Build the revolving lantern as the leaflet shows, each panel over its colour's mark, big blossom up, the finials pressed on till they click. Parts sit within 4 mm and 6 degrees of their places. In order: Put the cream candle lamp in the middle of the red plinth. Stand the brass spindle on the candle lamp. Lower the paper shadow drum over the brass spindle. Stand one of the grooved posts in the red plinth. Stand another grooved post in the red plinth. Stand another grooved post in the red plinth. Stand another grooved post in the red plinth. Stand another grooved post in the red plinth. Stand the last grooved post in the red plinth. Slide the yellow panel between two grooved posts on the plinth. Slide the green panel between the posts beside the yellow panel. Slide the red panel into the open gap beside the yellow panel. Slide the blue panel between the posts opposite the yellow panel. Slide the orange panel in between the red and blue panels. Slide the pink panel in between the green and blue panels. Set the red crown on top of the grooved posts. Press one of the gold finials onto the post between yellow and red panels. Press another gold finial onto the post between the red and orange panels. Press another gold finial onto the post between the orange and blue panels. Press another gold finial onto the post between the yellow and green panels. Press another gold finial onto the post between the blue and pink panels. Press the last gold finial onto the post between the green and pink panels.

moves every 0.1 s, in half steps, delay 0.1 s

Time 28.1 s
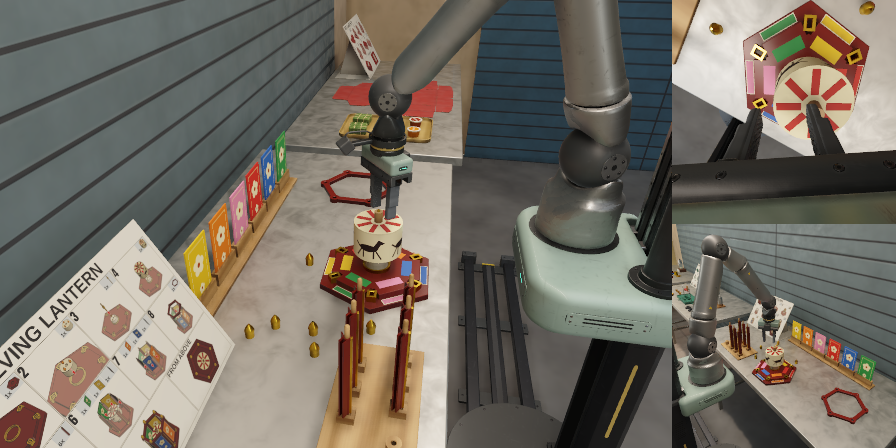C531 R527623472501600500459501591044e589502461

R511472393499540499500
R514474393499542499500
R518478392500544500500
R515484386500542500500
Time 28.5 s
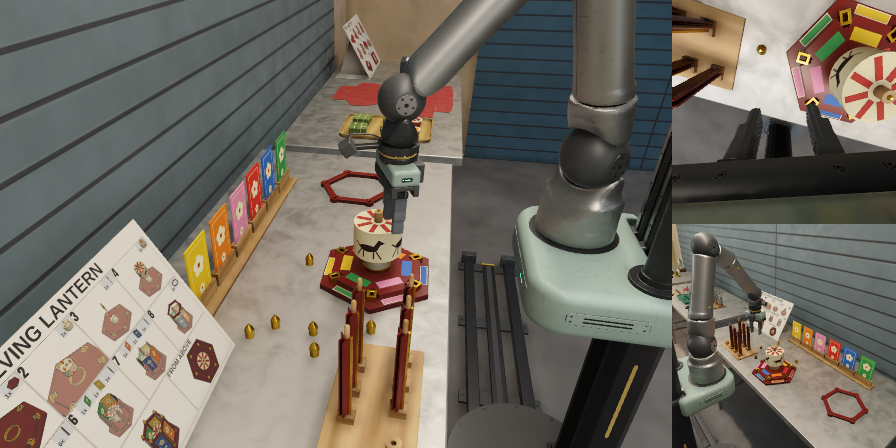C531 R530617448502600500489501599044e597500457

R513490383499540499500
R511496393499534499500
R510502410499526501500
R509504435499518501500
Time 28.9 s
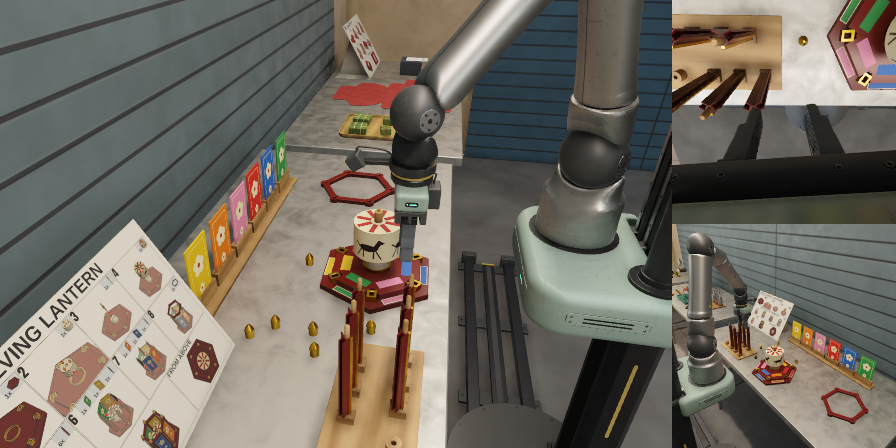C531 R532615424502600499516500599044e598501450

R506506459499510499500
R502504479499504499500
hold
hold
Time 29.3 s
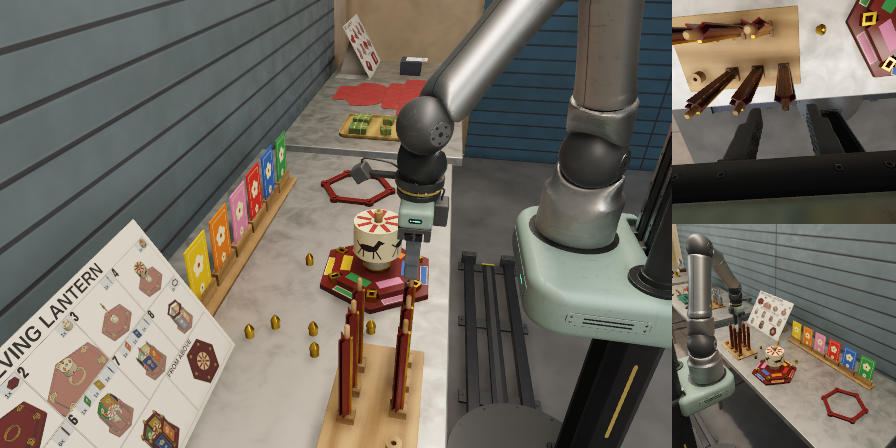C531 R534616416502600499523501597044e596502446

hold
R501522501e495504486
R501542501
R500554500500502500500
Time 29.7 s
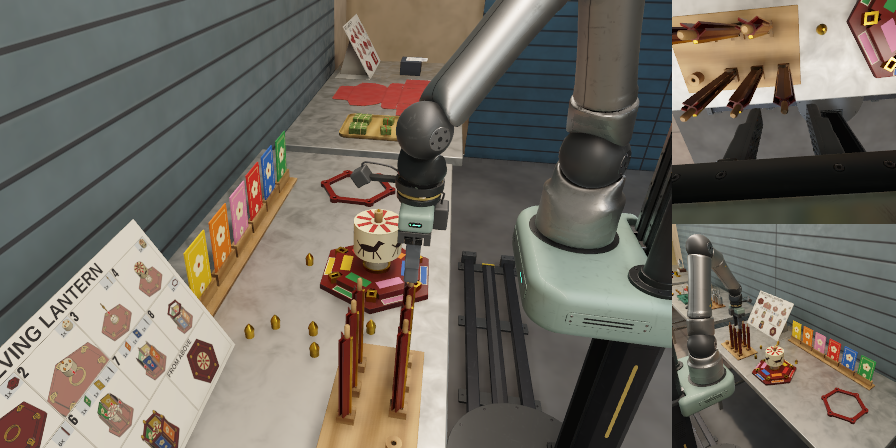C531 R534619416502600499523501597044e596502445

R500556503499502501500
R500548503
R501534501
R500518500
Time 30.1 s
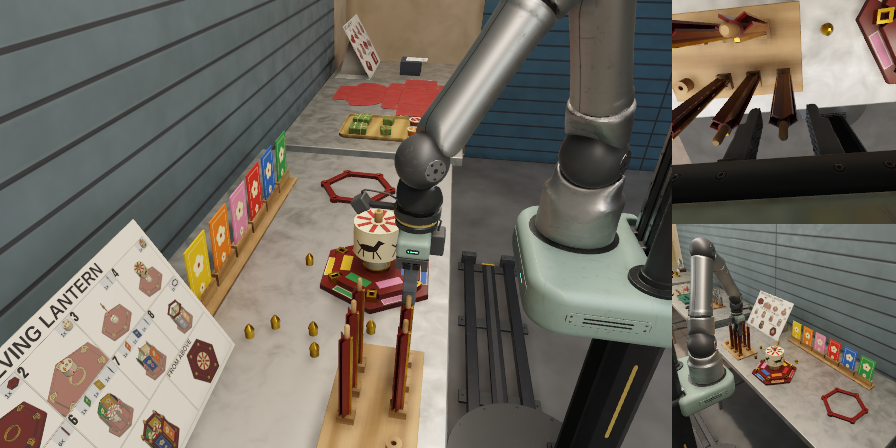C531 R534630417502600498524501597044e590505440

hold
hold
R500500500500500500460
R500500500500500500460
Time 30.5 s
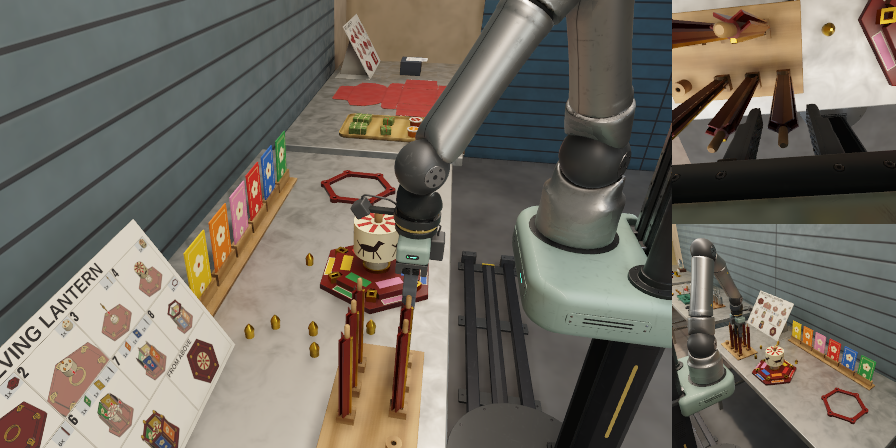C531 R534632417502600498524502597044e588506439

R500500500500500500468
hold
R500496500
R501484499
R503470500
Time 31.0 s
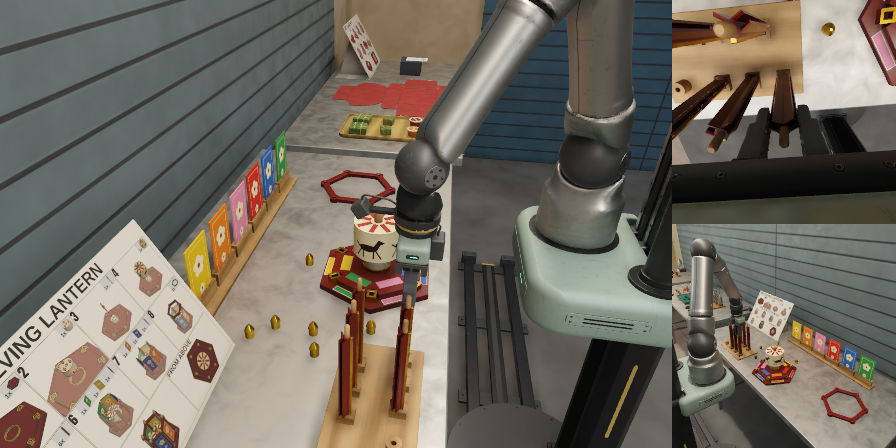C531 R534631417502600498524501597026e589506439

R504466499
R504470499
R501482499
hold
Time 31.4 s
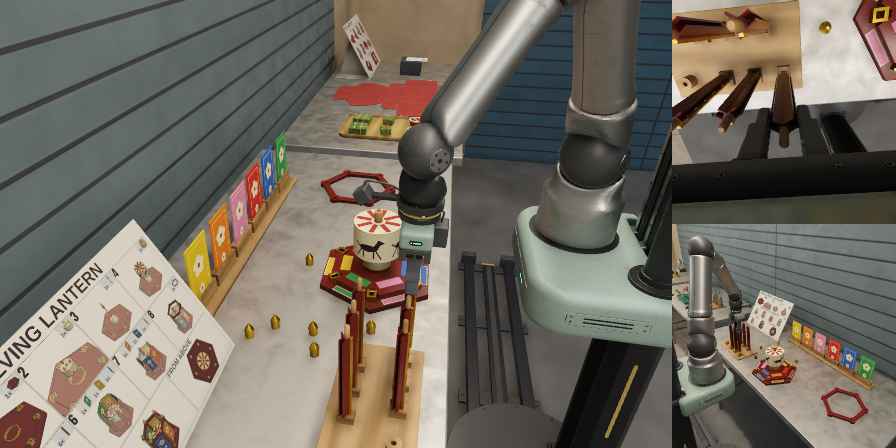C531 R535625417502600498524502597026e593504442

hold
hold
R507500523500492500500
R513500550500484500500
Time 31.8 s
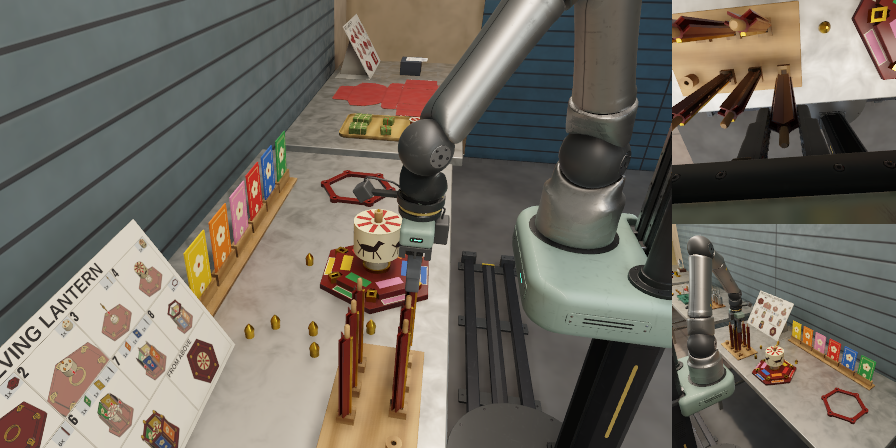C531 R535624417502600498523501597026e593504442

R525498580500472500500
R533496602501460499500
R536494616500452500500
R533492619500446500500
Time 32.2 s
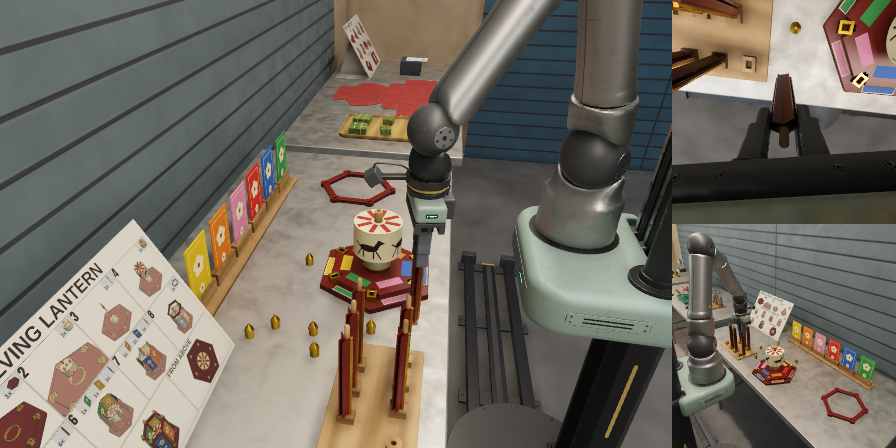C531 R540624436502600498498502600026e598500452

R533490622501440499500
R528486623503436500500
R524486621503434500500
R520490620501434499500
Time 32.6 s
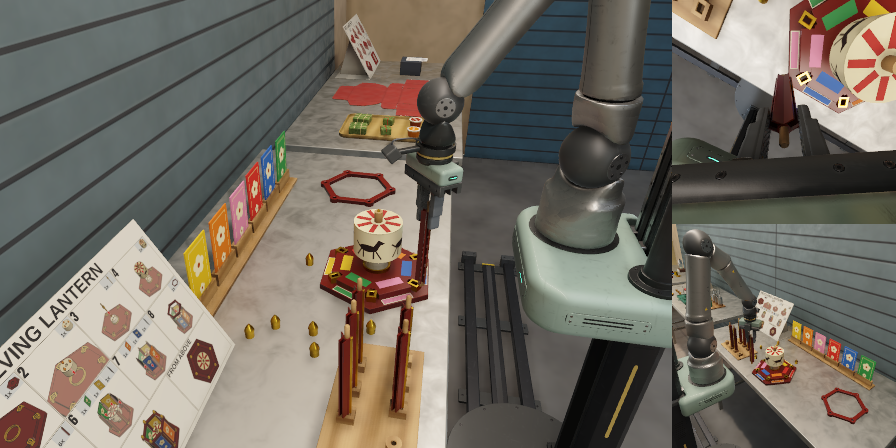C531 R547621462502600499454502589026e607497463

R510492624501436499500
R497494627501436501500
R473500622501440501500
R447508614503444500500
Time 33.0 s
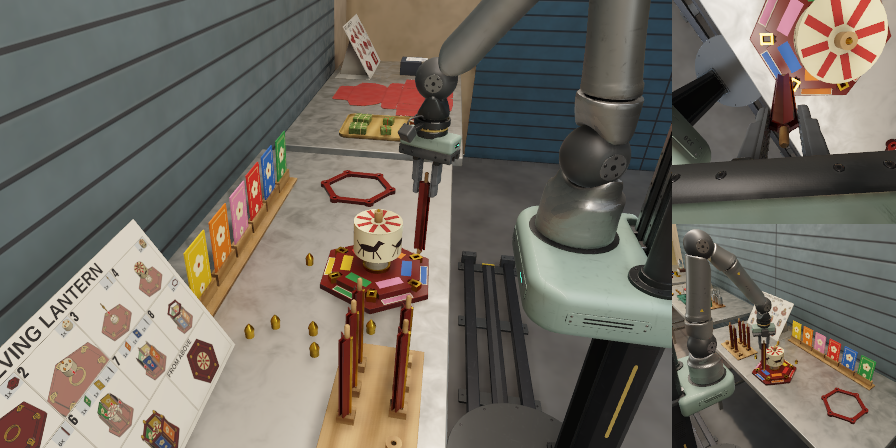C531 R548620489502600500417501556026e609497468

R429518594503450500500e391524502
R424522571501460501500
R434520544501472501500
R452516525501482501500
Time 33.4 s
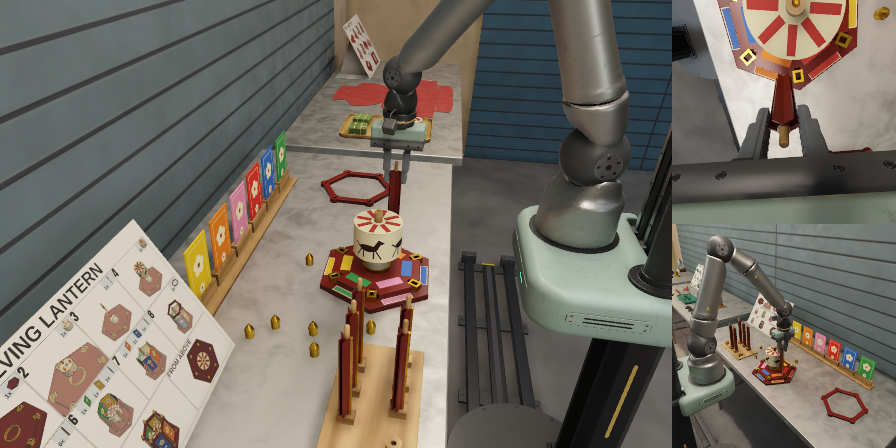C531 R533623507502600501403501526026e589502469

R473508509
R489502502
R497500500500500500500
hold
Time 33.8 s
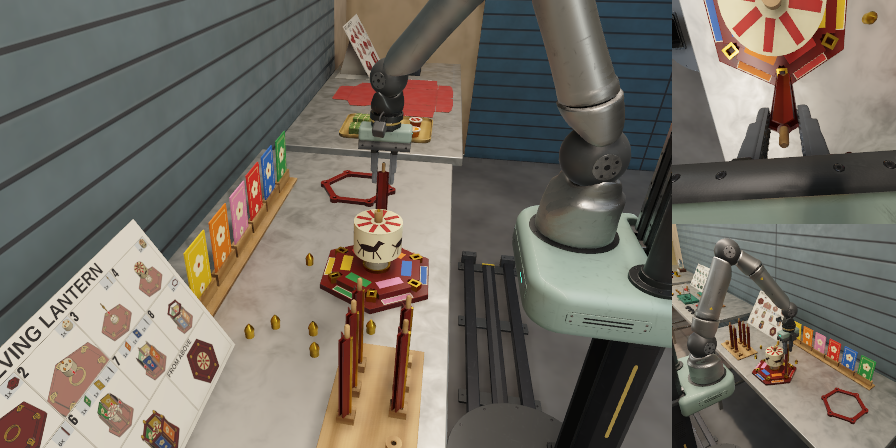C531 R528625509501600502402500520026e582505471

R501502499
R503506497
R503512497
R503514497499500499500
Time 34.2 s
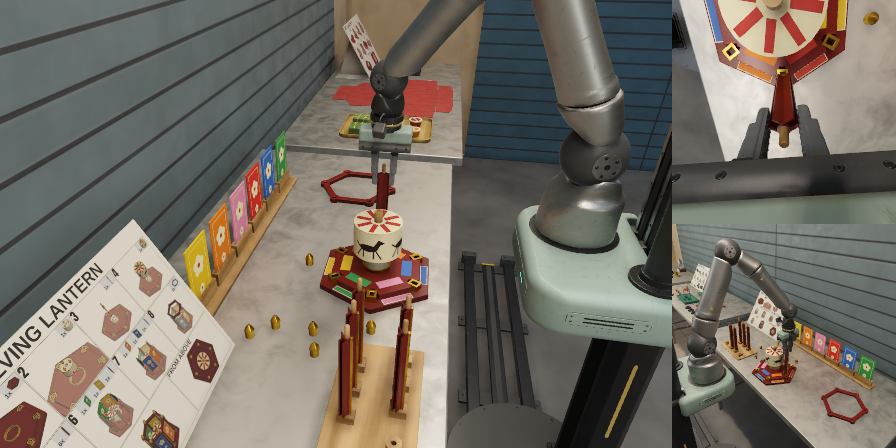C531 R529626509501600502402501520026e582505471

R501514499
R501518499
R501522499
R504516499
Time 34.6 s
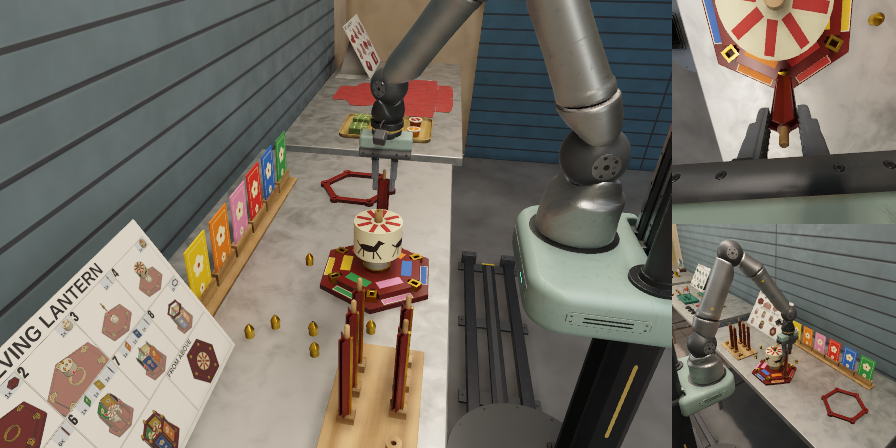C531 R529630508501600501402501520026e579506471

hold
hold
hold
R501500499500500497515
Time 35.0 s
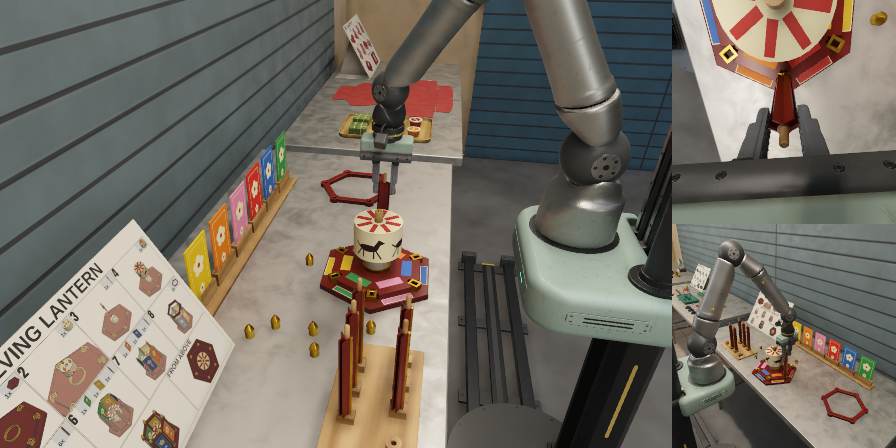C531 R529631508500600501402500520026e578506472

R501500499500500497511
hold
hold
R499496501
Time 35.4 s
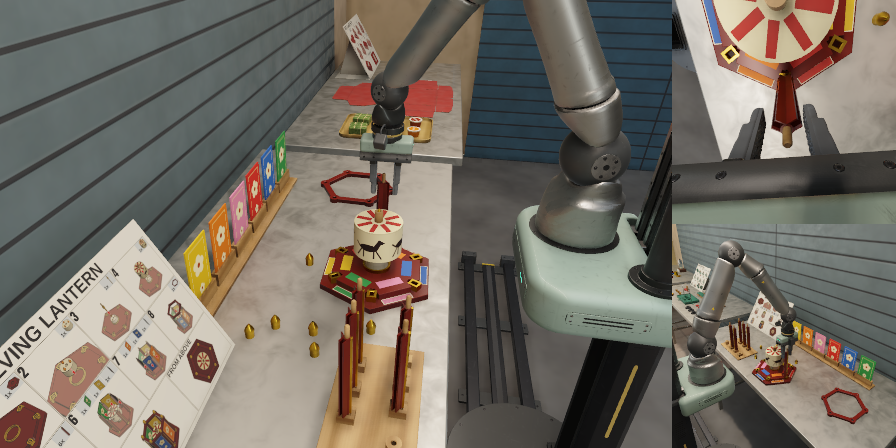C531 R529631508502600501402501520037e578506471

R500474500
R500450497
R500436497
R498438491500504500506
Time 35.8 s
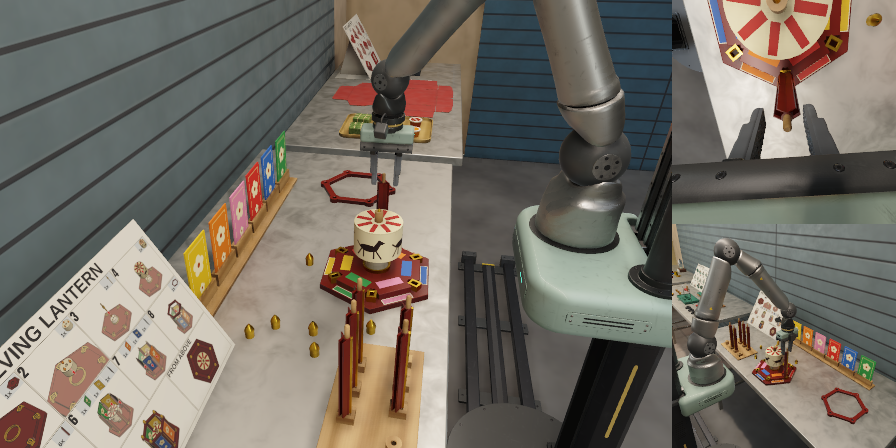C531 R530624508502600501402501520037e582504470

R491462457500516500500
R484486417500530500500
R480498391499544499500
R480500383499554499500e509498459
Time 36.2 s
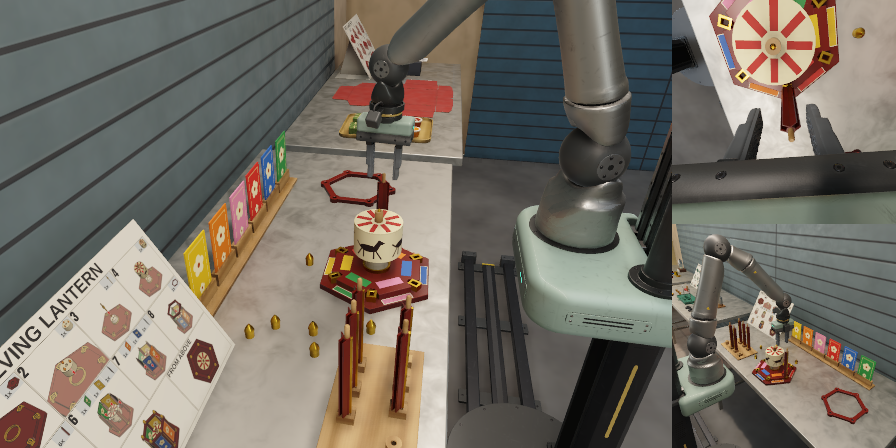C531 R527617495502600501407501536043e590501467

R480496380500562500500
R482494379501566499500
R483494380500568500500
R480496380500570500500
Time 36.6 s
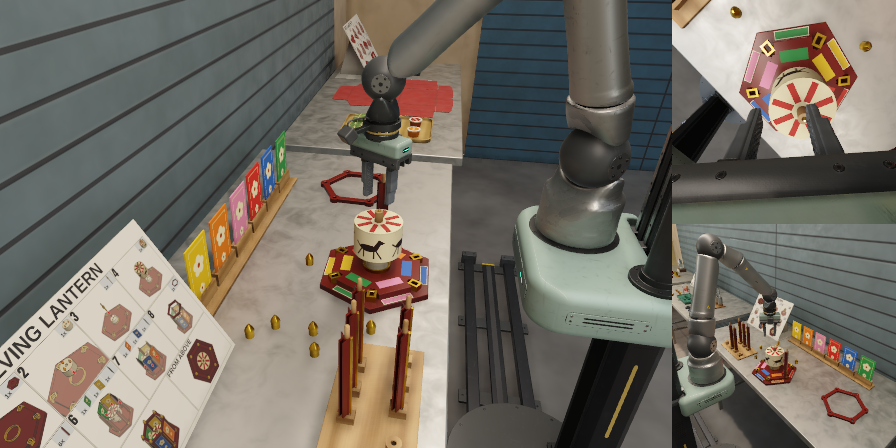C531 R523616470503600501433501575043e592501458

R479494379499572499500
R475494377499570499500e490512444
R475498377499566501500e489518437
R476502376499562501500
